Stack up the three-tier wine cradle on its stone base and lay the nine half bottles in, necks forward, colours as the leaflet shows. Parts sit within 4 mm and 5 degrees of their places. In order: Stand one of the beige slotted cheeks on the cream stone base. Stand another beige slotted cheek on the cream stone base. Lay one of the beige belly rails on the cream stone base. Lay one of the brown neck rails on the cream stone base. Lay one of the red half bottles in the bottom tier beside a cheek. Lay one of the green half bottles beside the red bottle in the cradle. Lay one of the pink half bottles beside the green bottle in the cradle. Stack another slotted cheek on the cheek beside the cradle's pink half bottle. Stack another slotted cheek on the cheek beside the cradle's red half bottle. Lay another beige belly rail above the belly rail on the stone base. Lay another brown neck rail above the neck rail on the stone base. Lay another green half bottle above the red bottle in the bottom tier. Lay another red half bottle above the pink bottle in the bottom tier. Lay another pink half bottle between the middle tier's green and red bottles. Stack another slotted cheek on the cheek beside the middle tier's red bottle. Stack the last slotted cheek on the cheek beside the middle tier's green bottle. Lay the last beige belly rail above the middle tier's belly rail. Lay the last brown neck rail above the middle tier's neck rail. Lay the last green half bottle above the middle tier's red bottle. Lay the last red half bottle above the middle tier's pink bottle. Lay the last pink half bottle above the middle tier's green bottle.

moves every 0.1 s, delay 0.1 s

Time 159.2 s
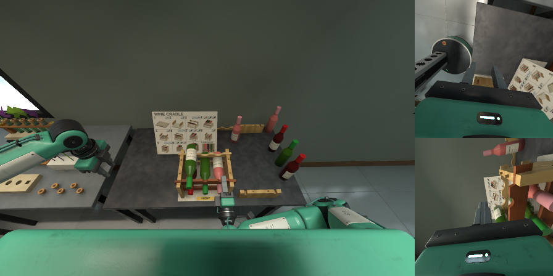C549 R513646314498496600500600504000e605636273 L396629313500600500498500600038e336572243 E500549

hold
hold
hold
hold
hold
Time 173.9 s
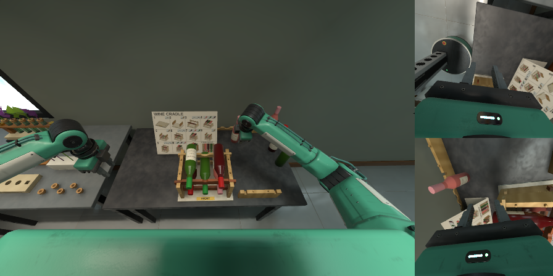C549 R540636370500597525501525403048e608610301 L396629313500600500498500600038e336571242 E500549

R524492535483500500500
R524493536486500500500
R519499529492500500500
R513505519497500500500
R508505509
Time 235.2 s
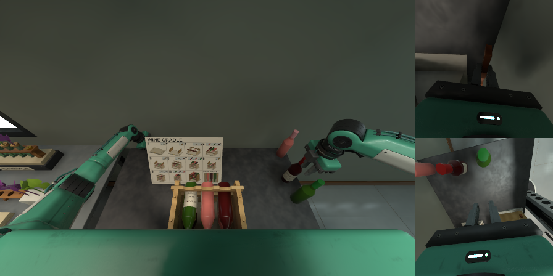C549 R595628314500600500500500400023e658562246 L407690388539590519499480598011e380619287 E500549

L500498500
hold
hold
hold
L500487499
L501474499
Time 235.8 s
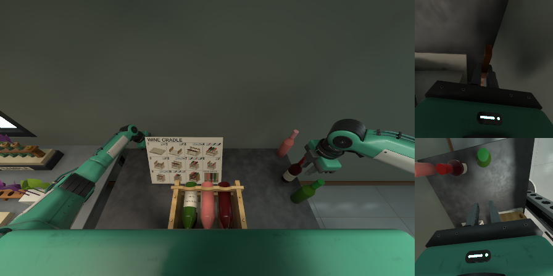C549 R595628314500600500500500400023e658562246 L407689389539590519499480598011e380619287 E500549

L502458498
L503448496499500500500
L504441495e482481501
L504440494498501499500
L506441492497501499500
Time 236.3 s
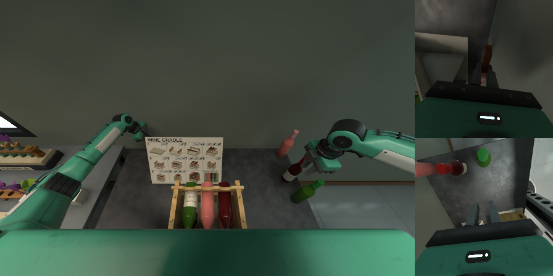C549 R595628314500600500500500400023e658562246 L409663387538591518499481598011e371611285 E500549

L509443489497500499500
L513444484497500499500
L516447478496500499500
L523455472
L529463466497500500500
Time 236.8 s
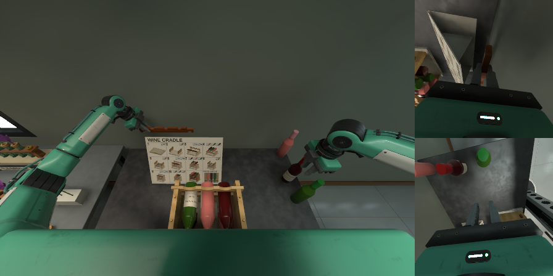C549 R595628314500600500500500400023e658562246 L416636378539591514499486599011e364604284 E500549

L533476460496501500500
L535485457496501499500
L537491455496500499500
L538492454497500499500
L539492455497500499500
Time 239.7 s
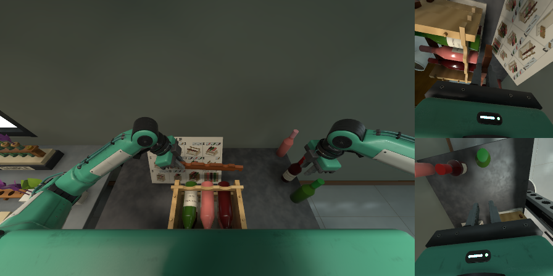C549 R595629313500600499500499400023e658562242 L471626316539592500499500600011e373616280 E500549

B448500500
B441500500
B437500501
B436500501
B439500500
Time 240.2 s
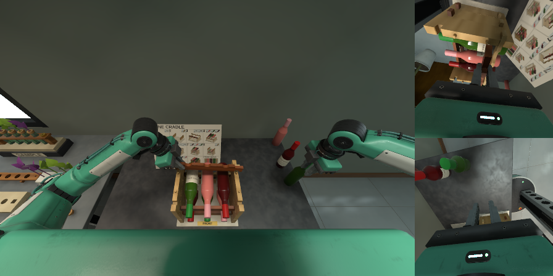C549 R595628314500600500500500400023e658562243 L471625317538592501499500600011e373616281 E500549

B445500500
B455500500
B466500500
B481500500
hold
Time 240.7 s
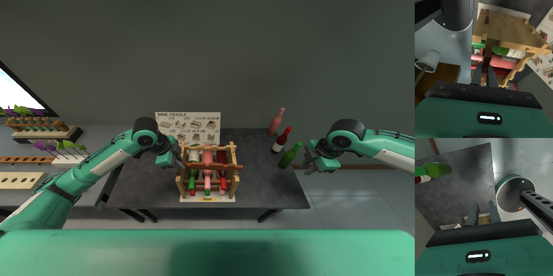C549 R595628315500600500500500400023e657563248 L471625318539592501499499600011e373616285 E500549

hold
hold
hold
hold
hold
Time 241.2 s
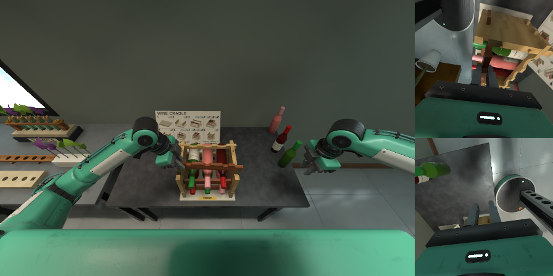C549 R595628314500600500500500400023e658562245 L471626317539592500499500600011e373616283 E500549

hold
hold
L499504500
L500509500
L500516499
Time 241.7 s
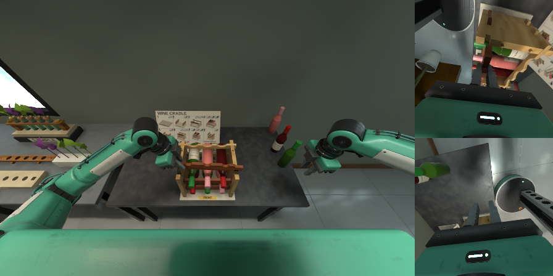C549 R595628314500600500500500400023e657562246 L471627317538592500499500600011e373617283 E500549

L500520498
L499519499500500499500
L499513500
L499506500
hold
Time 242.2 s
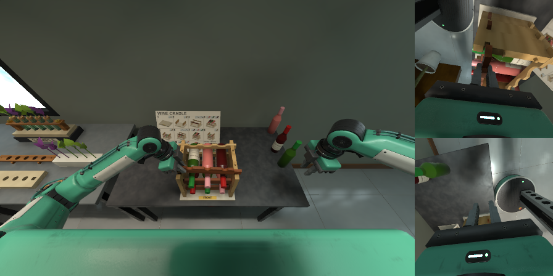C549 R595628314500600500500500400023e658562246 L471635317539592500500500600011e372619279 E500549

hold
L499499500500500498500
L499498500500499495500
L499498499500499494500
L498499499500499494500
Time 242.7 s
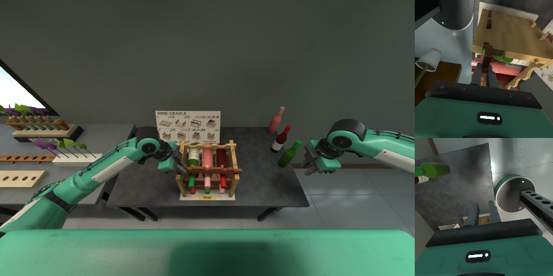C549 R595628314500600500500500400023e658562246 L471635317544590500499500600011e371619277 E500549

hold
hold
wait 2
L500500498
hold
hold
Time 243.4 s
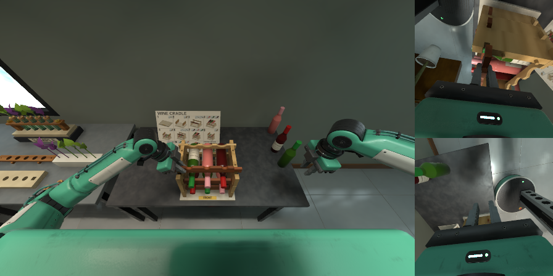C549 R595628314500600500500500400023e658562246 L471635317546589500499500600011e370619275 E500549

L500499498
hold
hold
L499505499
L499510498
L499512498500500499500
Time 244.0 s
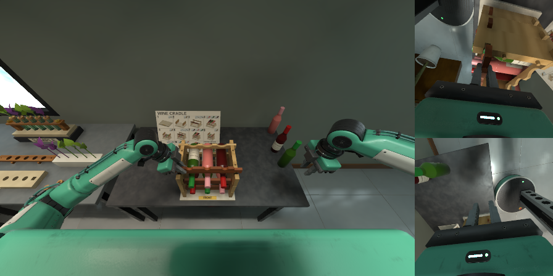C549 R595628314500600500500500400023e658562246 L471638317546589500499501600011e370620274 E500549

L499510499
L500508499
L500506499
L500504499
L498503499
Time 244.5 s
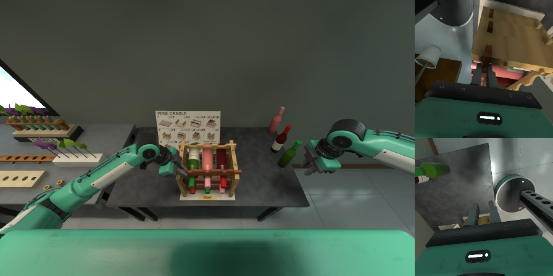C549 R595628314500600500500500400023e658562246 L472642317547588500499501600011e369621272 E500549

L498504499
L499506499
L499506499
L499506499
hold
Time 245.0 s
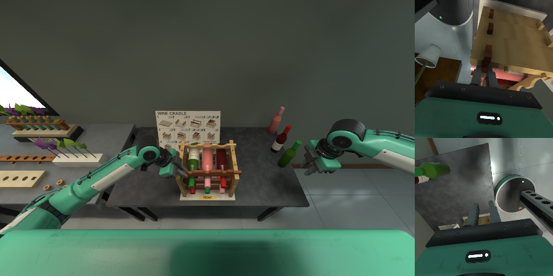C549 R595628314500600500500500400023e658562246 L472645317547588500499501600011e369622271 E500549

hold
L499493499
L498485499
L498480499
L499480499
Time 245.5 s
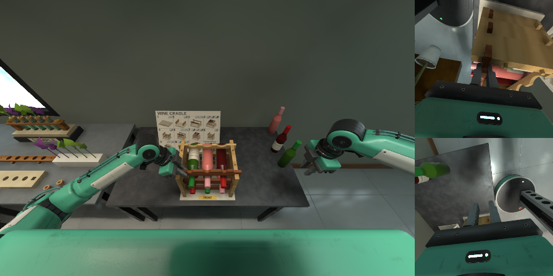C549 R595628314500600500500500400023e658562246 L471640317547588500499500600011e369621272 E500549

L500487499
L500495499
hold
hold
L500501499
L500504499500500501500
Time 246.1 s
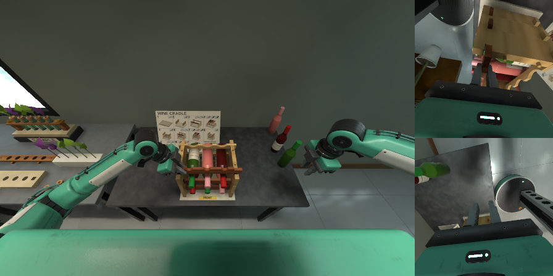C549 R595628314500600500500500400023e658562246 L471637317547588500499500600011e369620274 E500549

L499507499
L499509499
L499509499
L500507498
L499505498
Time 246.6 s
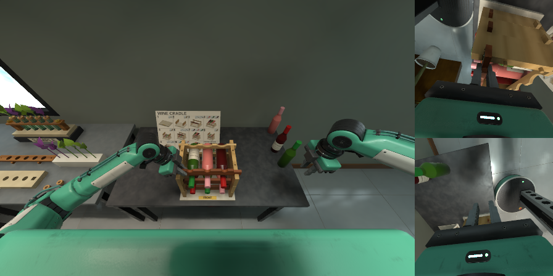C549 R595628314500600500500500400023e658562246 L472642317546589500499501600011e370621273 E500549

L498503499
L498504499
L499505499
L499507499
L499505500
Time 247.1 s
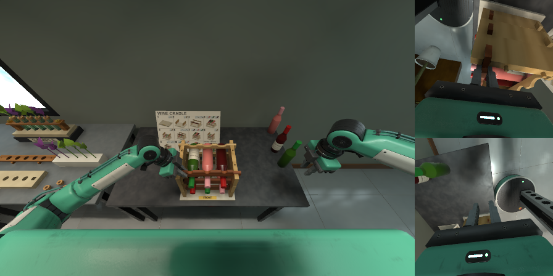C549 R595628314500600500500500400023e658562246 L472644317546589500499501600011e369622271 E500549

hold
L499501499
R499499499
hold
R500498500500500500526 L499502499500500500514
R502496505 L499502499500500500511
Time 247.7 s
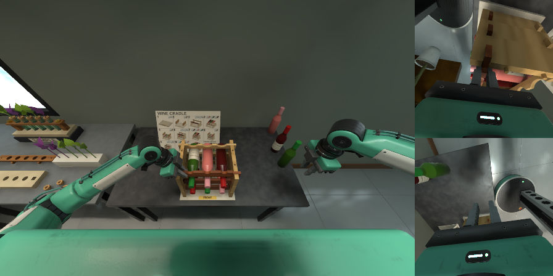C549 R595628314500600500500500400025e657562246 L471645317546589500499500600024e369622271 E500549

R506494512 L499500499
R513496525
R520499536
R523503543
R524505544 L499498499
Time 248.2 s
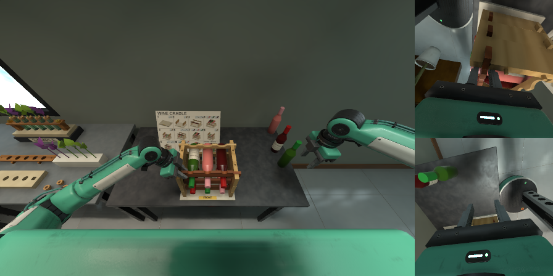C549 R603628329500600499500499400049e656565253 L471645317546589500499501600022e369622271 E500549

R522505545 L494490499
R521504545 L487480500
R521505547 L476470500501500502500
R521506548 L466465499500500505500e482478503
R520507546e485510534 L455469498500500509500
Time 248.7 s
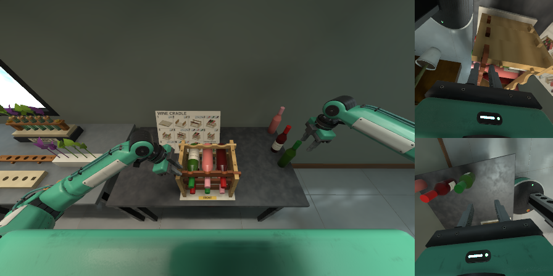C549 R614631353499600499500499400049e651572267 L463634317543590501499500600022e363615272 E500549

R517507542e485507532 L447477497500500511500
R511509528 L442487497500500512500
R506509515 L440494496500500513500
R502506505 L439498494500500513500
L440498493500500513500
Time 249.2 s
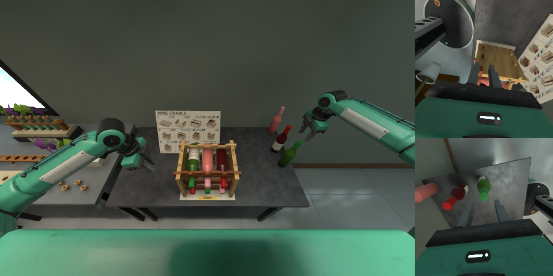C549 R620636366500600499500499400049e646575277 L434628315523597501499500600022e348597262 E500549

L439498494499500512500
L439499496499500512500
R500499499 L440500497500500511500
L445500497500500510500
L458502496500500507500
